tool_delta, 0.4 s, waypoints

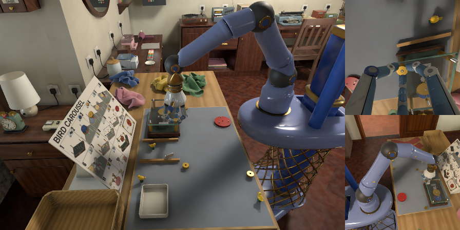R 0 551 731, 0 100 0, -75 0 66, 17, tips 0 -17 146, 14 8 146, -14 9 146. Base. Camera 648, -2 58 81, 100 3 0

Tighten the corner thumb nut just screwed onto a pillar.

R499498498500500549485t500519489i478485484m520484485 B500500500
